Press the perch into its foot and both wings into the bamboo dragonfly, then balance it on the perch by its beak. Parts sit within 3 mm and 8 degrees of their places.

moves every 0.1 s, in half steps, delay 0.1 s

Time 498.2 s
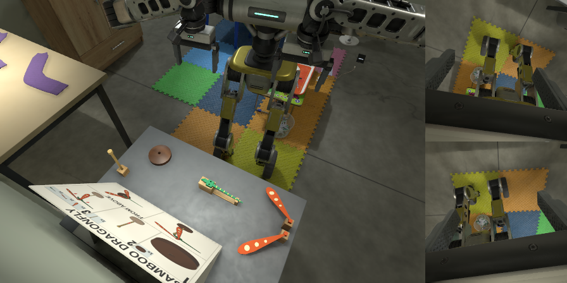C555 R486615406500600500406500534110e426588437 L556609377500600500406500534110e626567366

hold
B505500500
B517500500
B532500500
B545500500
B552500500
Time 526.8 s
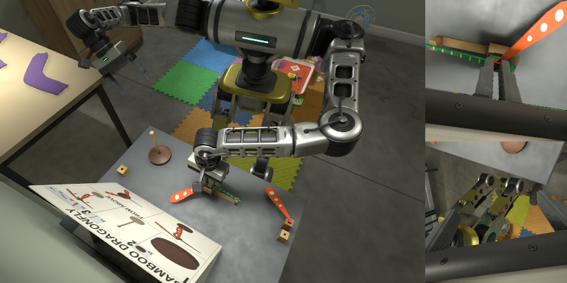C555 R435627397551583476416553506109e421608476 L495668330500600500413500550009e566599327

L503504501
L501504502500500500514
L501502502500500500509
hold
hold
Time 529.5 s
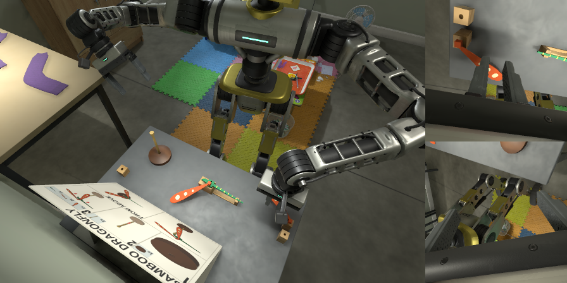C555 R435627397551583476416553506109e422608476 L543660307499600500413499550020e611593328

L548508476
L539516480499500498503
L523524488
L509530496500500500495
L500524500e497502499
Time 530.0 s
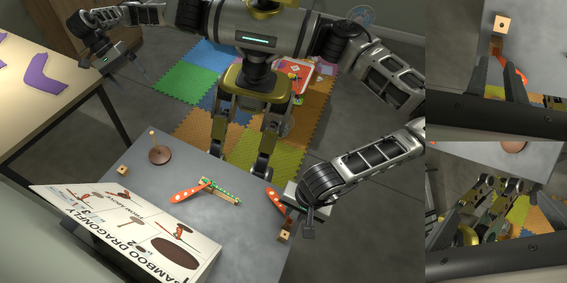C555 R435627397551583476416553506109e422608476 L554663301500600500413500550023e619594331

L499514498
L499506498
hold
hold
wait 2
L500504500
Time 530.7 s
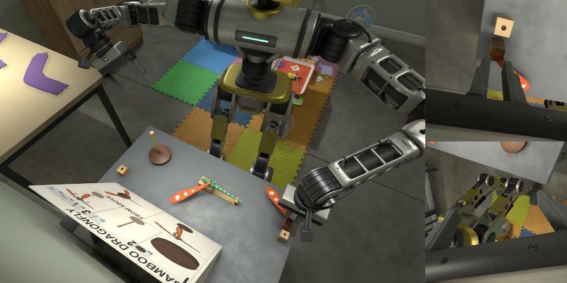C555 R435627397551583476416553506109e422608476 L555667301500600500413500550018e619595331

L500506500500500500503
L500510500
L499510498500500500495
L499510498
L498508501
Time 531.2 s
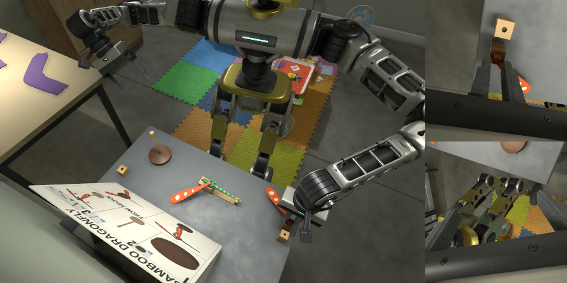C555 R435627397551583476416553506109e422608476 L555669301500600500413500550016e618596331

hold
L500500500
L500500500500500500484
hold
hold
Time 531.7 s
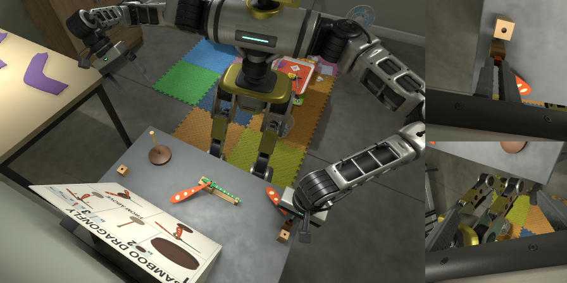C555 R435627397551583476416553506109e422608476 L554669301500600500413500550009e618596331

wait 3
L500496500
L502490499
L502482499
L500476500
L496470502
L491466504
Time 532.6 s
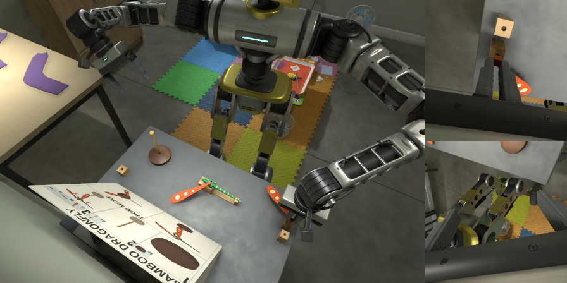C555 R435627397551583476416553506109e422608476 L555666301500600500413500550009e619595331

L479470511
L465480521
L455488527
L449494529
L447498530e462496485
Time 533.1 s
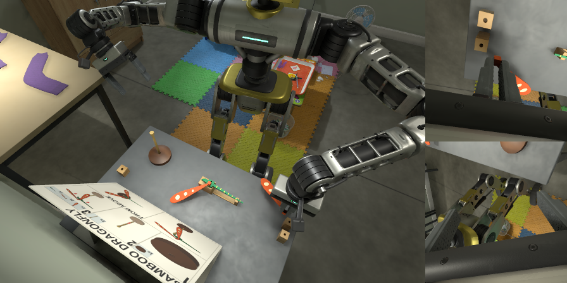C555 R435627397551583476416553506109e422608476 L547659305500600500413500550009e615593329

L446498533
L442498532
L438500534
L438500534
L440500533e446498490
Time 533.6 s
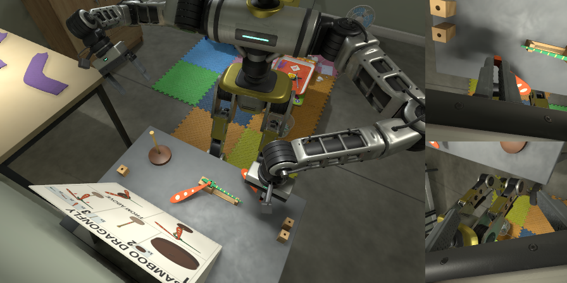C555 R435628397551583476416553506109e422607477 L530659315500600500413500550009e599593325

L440500533
L440498533
L440496533
L442500532
L445500529
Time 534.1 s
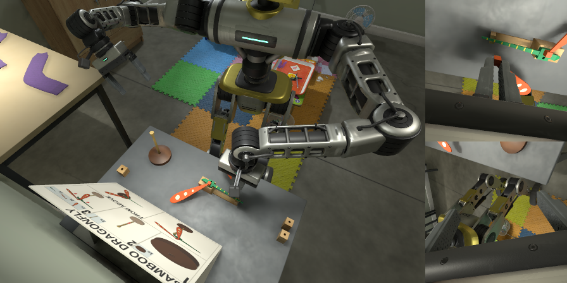C555 R435627397551583476416553506109e421608476 L515658324500600500413500550009e587593323

L448500526
L452502526
L457504526e457498507
L463510521
L472516516
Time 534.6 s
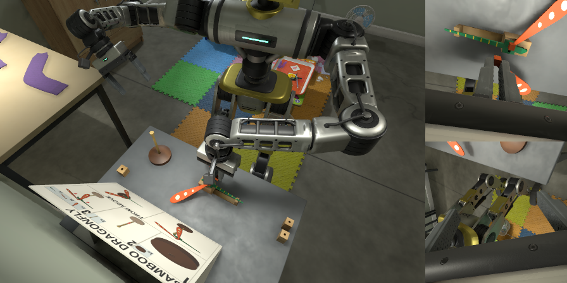C555 R435627397551583476416553506109e422608476 L501659331500600500413500550009e572594325

L486522508
L496520502
L500516500
L500512500
hold
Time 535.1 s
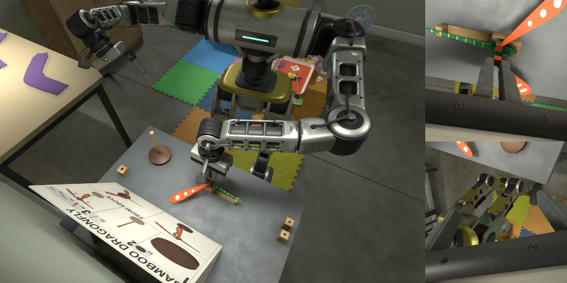C555 R435627397551583476416553506109e422608477 L497664333500600500413500550009e568597326

L500502500
hold
hold
L500504500
L500506500
L500508500
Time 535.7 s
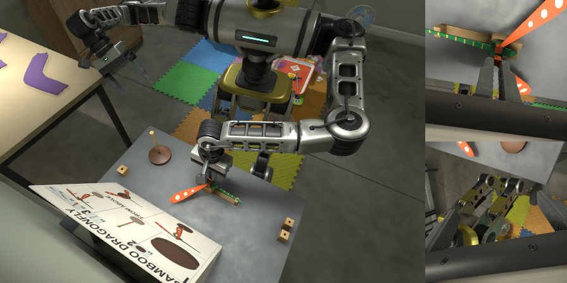C555 R435627397551583476416553506109e422608477 L497665333500600500413500550009e568598326

L500508500
L500508500
L498508501
L498508501
L500506500
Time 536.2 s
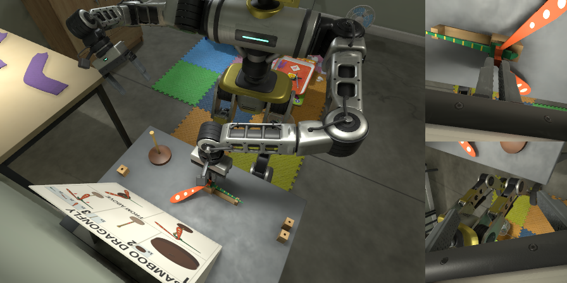C555 R435627397551583476416553506109e422608477 L497667333500600500413500550009e568599326

L502506499
hold
L500502500
hold
hold
hold
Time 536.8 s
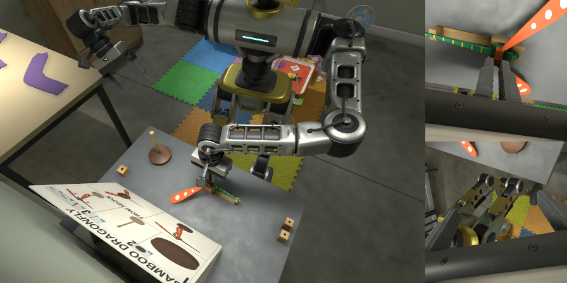C555 R435627397551583476416553506109e422608477 L497668333500600500413500550009e568600326

L500502500
L500504500
L500506500
L500506500
L501506502
L500508500
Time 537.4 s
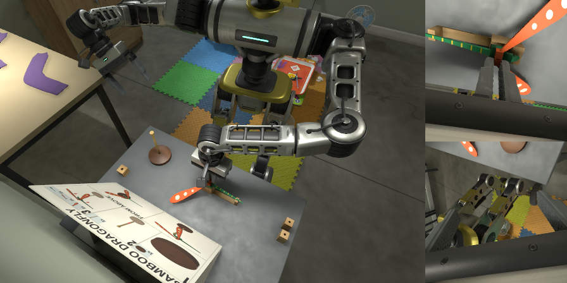C555 R435627397551583476416553506109e422608477 L497669333500600500413500550009e568600326

L500510500
hold
L500512500
L500514500
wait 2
L500510500
L500506500
L500502500
L500498500
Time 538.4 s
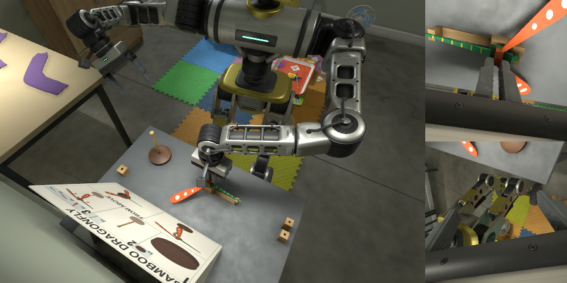C555 R435628397551583476416553506109e422608477 L497669333500600500413500550009e568600326

L500496500
L500494500
L500494500
hold
hold
hold
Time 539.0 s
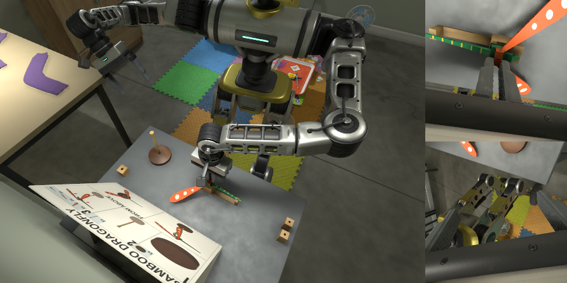C555 R435627397551583476416553506109e422608477 L497668333500600500413500550009e568600326

L500494500
L500486500
L498474501
L498466501
L500456500e503470497
L502448499
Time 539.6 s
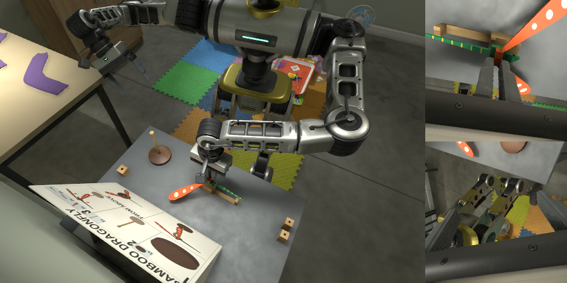C555 R435627397551583476416553506109e422608477 L497663334500600500413500550009e568597326

L502444499
L501444502
L501444502
L500446500
L500452500
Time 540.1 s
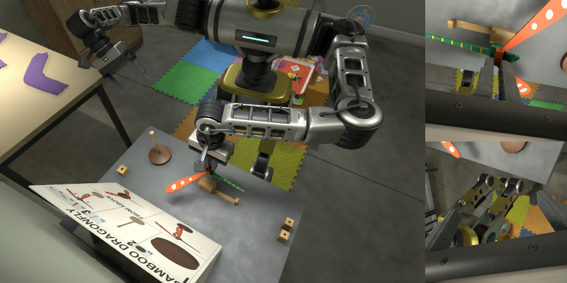C555 R435627397551583476416553506109e422608477 L497646334500600500413500550009e569588325

L501460497
L499472498
L500482500
L501492502
L500498500
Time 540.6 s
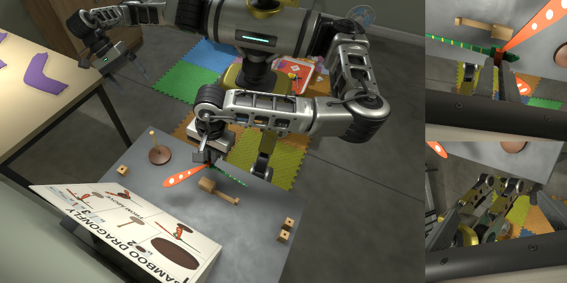C555 R435627397551583476416553506109e422608477 L497638333500600500413500550009e569584326

hold
hold
B500500499
B500500489
B500500472
R499500503 L499500503 B500500455
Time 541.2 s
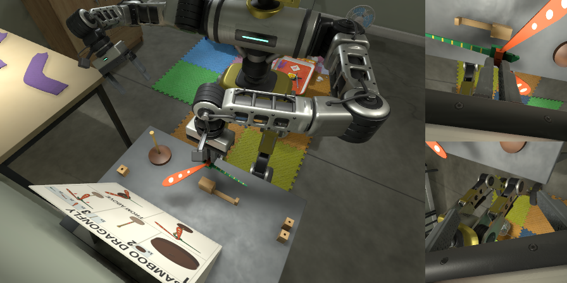C555 R435627398550583476416553507109e422608478 L496638334500600500414500551009e568584325

B500500446
L498500501 B500500447
R500500500 B500500457
B500500473
hold
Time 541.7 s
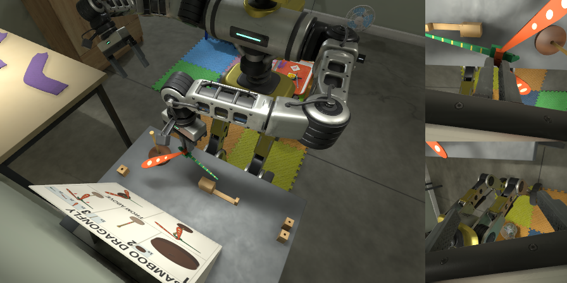C555 R431627418545583467418553522109e433608498 L479638343500600500424500565009e548584322

R501500497 L502500499
hold
hold
hold
L497500502
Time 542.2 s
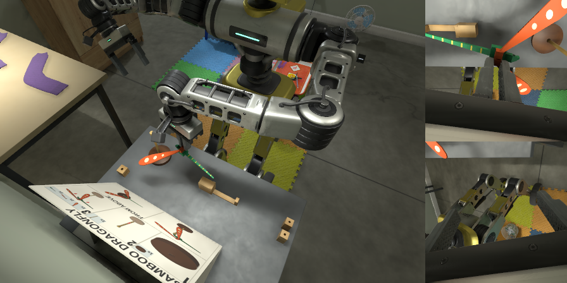C555 R431627419545583466419553523109e434608500 L478638344500600500425500567009e547584321

L493500504
L490500510
L486500512
L481500515
L476500519
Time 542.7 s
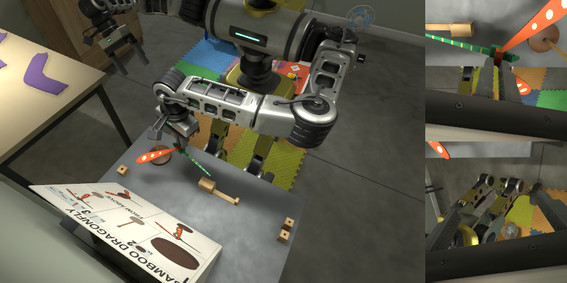C555 R431627419545583466419553523109e434608500 L476638346500600500426500567009e544584323

L473500521
L473500521
L471498525
L469498526
L466500525
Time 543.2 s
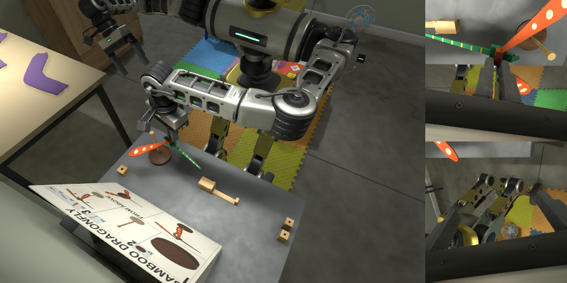C555 R431627419545583466419553523109e434608500 L467638353500600500425500567009e535585328

L466500525
L468500524
L471502522
L475504520
L477508516
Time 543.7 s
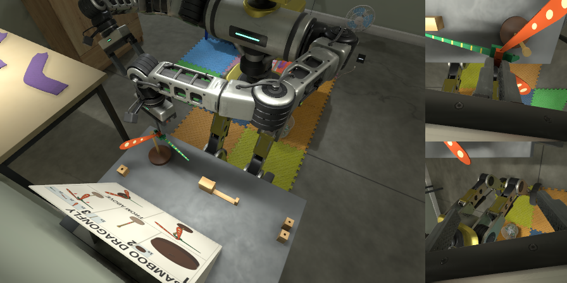C555 R431627419545583466419553523109e434608500 L459638360500600500425500567009e527585335

L483512511
L491514508
L496512505
L499508503e497496502
L500504500
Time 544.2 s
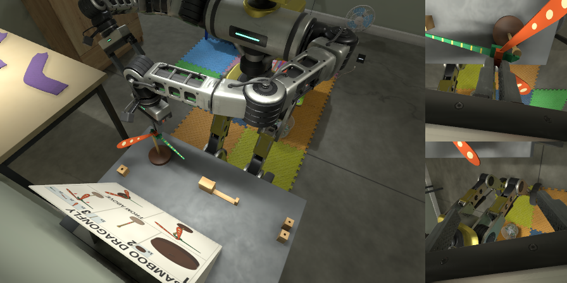C555 R431627419545583466419553523109e434608500 L456641362500600500425500567009e524587337

L500502500
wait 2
L500500500
L498502501
L498504501
L500506500
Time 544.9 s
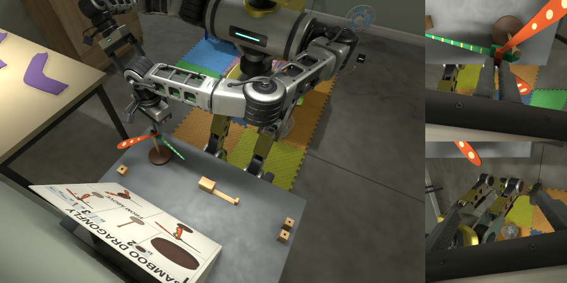C555 R431627419545583466419553523109e434608500 L456642362500600500425500567009e524586338

L500506500
L500504500
hold
L500502500
hold
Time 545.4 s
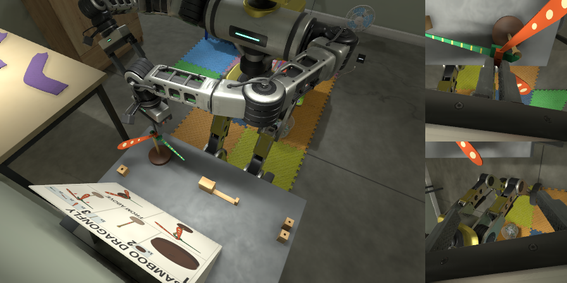C555 R431627419545583466419553523109e434608500 L456643362500600500425500567009e524587338

hold
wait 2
L500500500500500500514
L500500500500500500504
hold
L500500500500500500509
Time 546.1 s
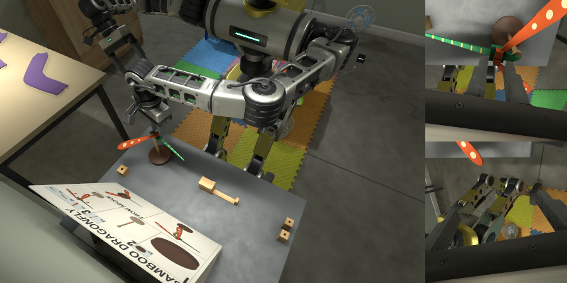C555 R431627419545583466419553523109e434608500 L456643362500600500425500567013e524587338

hold
hold
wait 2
L500496500
L500488500500500500505
L500478500
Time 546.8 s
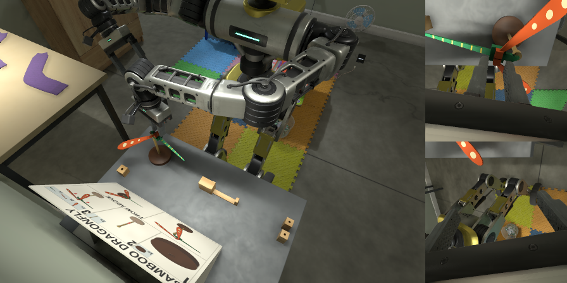C555 R431627419545583466419553523109e434608500 L456643362500600500425500567022e524587338

L500468500
L502460499
L504454499500500500511
L518452495
L534456489500500500513
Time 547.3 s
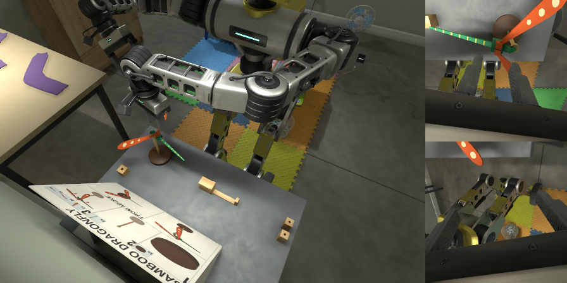C555 R431627419545583466419553523109e434608500 L456633362500600500425500567038e525582338

L549470483
L559484479500500500514e549486462
L563490479
L565490478501500497514
L565490478
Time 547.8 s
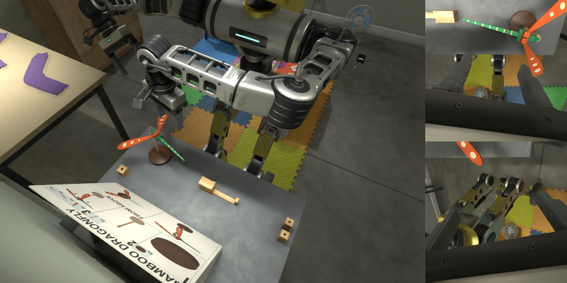C555 R431628419545583466419553523109e434608500 L470626357499600500425499567065e536578328

L564490476500500500512
L560490478
L557492481502500499510
L552494484
L549496486499500498506
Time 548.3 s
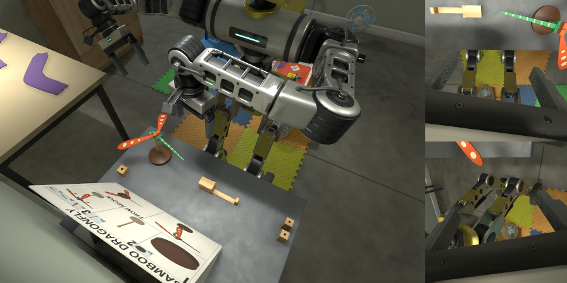C555 R431627419545583466419553523109e434608500 L487623351499600500426499567101e552578320

L541496489
L532494490500500500503
L522496493
L513498494
L507498495
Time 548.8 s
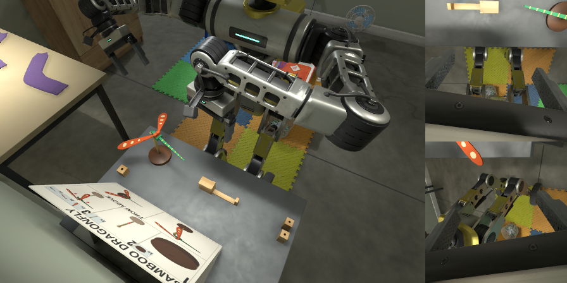C555 R431627419545583466419553523109e434608500 L498622348499600500426499567110e562579317

hold
L500500500
hold
hold
hold
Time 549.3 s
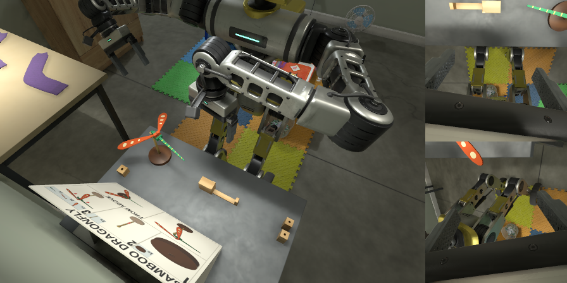C555 R431627419545583466419553523109e434608500 L498622348499600500426499567110e563579317

hold
hold
hold
hold
hold
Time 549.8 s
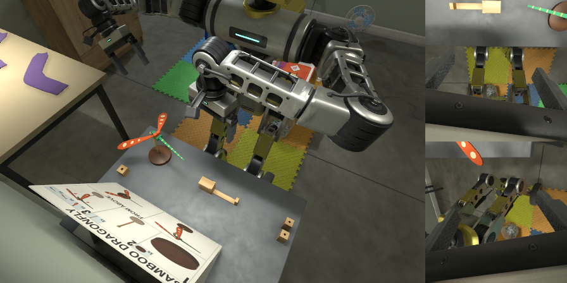C555 R431627419545583466419553523109e434608500 L498622348499600500426500567110e563579317

done
